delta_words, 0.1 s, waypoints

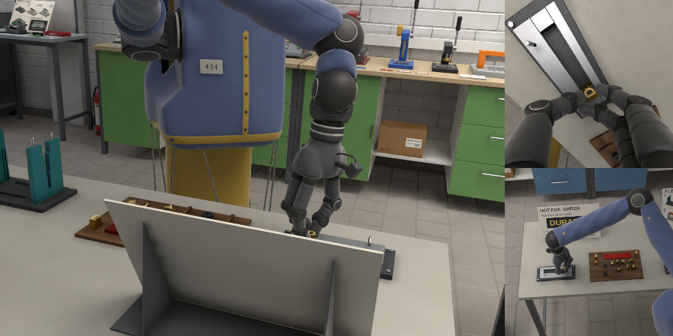R 125 428 847, -10 99 -5, -79 -11 -60, 2, tips 0 -18 177, 15 20 180, -15 -6 164. Base. Camera 1358, 2 35 94, 100 -4 0

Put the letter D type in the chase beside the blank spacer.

R left 1 down 1 near 1 tipaway 0 close 2t500507497i500494498m500499500 B500500500
